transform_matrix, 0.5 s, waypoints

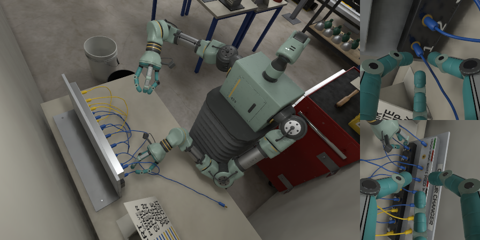R 483 -227 360, 54 61 -58, 82 -23 52, 26, tips 0 -21 147, 19 11 146, -18 10 147. L 615 -41 96, 92 1 -39, -22 -81 -54, 24, tips 0 21 147, 17 -10 147, -17 -10 147. Base. Camera 787 238 1018, -44 -35 -83, -81 55 20
right matrix: -0.180 0.824 0.537 0.483 0.757 -0.232 0.610 -0.227 0.628 0.516 -0.582 0.360; gripper: 0.026; thumb: 0.000 -0.021 0.147; index: 0.019 0.011 0.146; middle: -0.018 0.010 0.147
left matrix: 0.327 -0.218 0.920 0.615 -0.582 -0.813 0.014 -0.041 0.744 -0.540 -0.392 0.096; gripper: 0.024; thumb: 0.000 0.021 0.147; index: 0.017 -0.010 0.147; middle: -0.017 -0.010 0.147
base: 0.000 0.000 0.000

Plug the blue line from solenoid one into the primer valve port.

right matrix: -0.180 0.824 0.537 0.483 0.757 -0.233 0.610 -0.227 0.628 0.517 -0.582 0.360; gripper: 0.027; thumb: 0.000 -0.022 0.147; index: 0.019 0.011 0.147; middle: -0.018 0.011 0.147
left matrix: 0.105 -0.476 0.873 0.552 -0.780 -0.584 -0.224 -0.066 0.616 -0.658 -0.433 0.153; gripper: 0.026; index: 0.018 -0.011 0.147; middle: -0.019 -0.011 0.147
